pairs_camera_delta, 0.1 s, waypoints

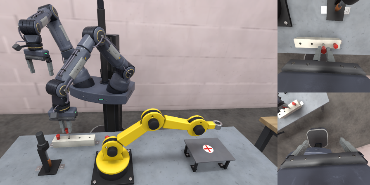R -530 -112 794, -5 89 45, -97 -15 18, 110. L -350 182 708, -5 89 45, -100 -2 -8, 17. Base. Camera 593, 5 -89 -45

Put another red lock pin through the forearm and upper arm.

R: position x=+1 y=+0 z=+0 rotation rx=-0.1 ry=+0.0 rz=+0.0 | L: position x=+40 y=-31 z=-18 rotation rx=-9.1 ry=-0.7 rz=-1.0 grip=-17 | base forward=+0 left=+0 turn_left=+0.0
